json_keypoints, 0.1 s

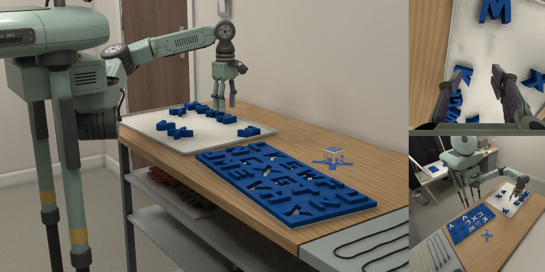R 723 130 81, -1 -1 -100, -95 -32 1, 59. Base. Camera -225 -1324 517, 49 82 -30, 86 -52 -2
{"arm": {"points": [723.2, 131.6, 200.5, 760.3, 142.9, 80.2, 684.9, 117.8, 80.9]}, "base": [0.0, 0.0, 0.000]}

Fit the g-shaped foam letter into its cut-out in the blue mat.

{"arm": {"points": [739.4, 190.4, 199.5, 776.4, 204.0, 79.4, 701.9, 176.3, 79.7]}}
